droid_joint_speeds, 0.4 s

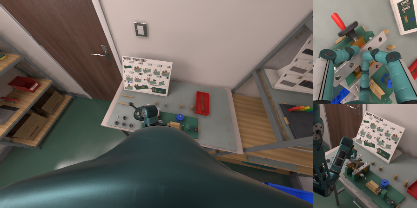R joints -12 -5 129 29 -101 82, 418 101 141, 53 -7 -85, 30 -92 26, 12, tips 0 -21 152, 2 1 144, -17 10 152. Torso joints 746. Base. Camera 97 4 824, 50 3 -87, 7 -100 0

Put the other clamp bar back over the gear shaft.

[0.01, -0.02, -0.06, 0.00, 0.07, -0.05, 1.00, 0.000, 0.000, 0.000, 0.000, 0.000, 0.000, 0.000, 0.000, 0.000, 0.000, 0.000, 0.000, 0.000]
